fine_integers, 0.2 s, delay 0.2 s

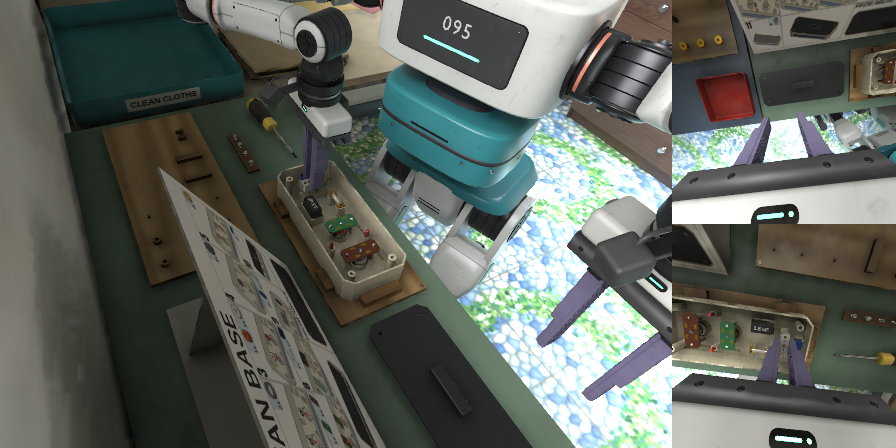R 326 -103 52, -1 0 -100, -33 -95 1, 15. L 438 360 189, 0 0 -100, -33 -94 0, 50. Base. Camera 765 289 583, -54 -40 -74, -67 74 9
32593,-10280,5153,30940,-5176,-68,1498,43796,35981,18939,-30958,5243,-24,4988,0,0,0

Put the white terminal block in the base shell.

32680,-10294,4965,30942,-5178,-58,0,43801,35987,18967,-30958,5242,-24,4988,1,1,0
